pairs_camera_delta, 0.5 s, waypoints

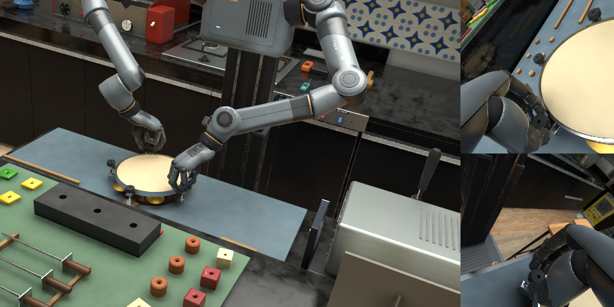R -260 -24 1513, -14 86 49, 96 -1 29, 17, tips 14 32 122, 25 63 124, 6 67 124, -13 41 60. L -130 91 1346, -13 87 47, 82 -17 55, 16, tips 17 -31 122, 25 -66 124, 6 -61 122, -13 -40 60. Base. Camera 815, 14 -87 -48

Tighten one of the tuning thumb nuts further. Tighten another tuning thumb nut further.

R: position x=+2 y=+0 z=+0 rotation rx=-2.9 ry=+20.0 rz=+11.2 grip=-17 thumb thumb_x=+6 thumb_y=+26 thumb_z=-9 index index_x=-1 index_y=-13 index_z=-3 middle middle_x=+0 middle_y=-17 middle_z=-6 ring ring_x=+0 ring_y=+2 ring_z=-4 | L: position x=-4 y=-1 z=+0 rotation rx=-2.7 ry=+20.4 rz=+11.2 grip=-16 thumb thumb_x=+3 thumb_y=-29 thumb_z=-11 index index_x=-1 index_y=+16 index_z=-5 middle middle_x=+0 middle_y=+11 middle_z=-4 ring ring_x=+0 ring_y=-2 ring_z=-3 | base forward=+0 left=+0 turn_left=+0.0
